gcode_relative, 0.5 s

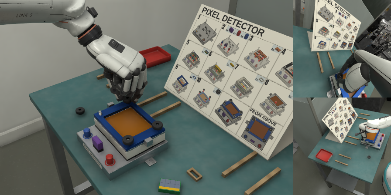R 577 -11 94, -1 -1 -100, 44 -90 0, 9, tips 22 44 176, 22 86 178, 9 63 90, -14 60 80, -31 59 73. Base. Camera 68 -517 611, 61 52 -59, 64 -77 -2

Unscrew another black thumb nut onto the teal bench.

G91 G1 X0.4 Y0.7 Z0.2 A0.2 B0.0 C33.8 S0.0
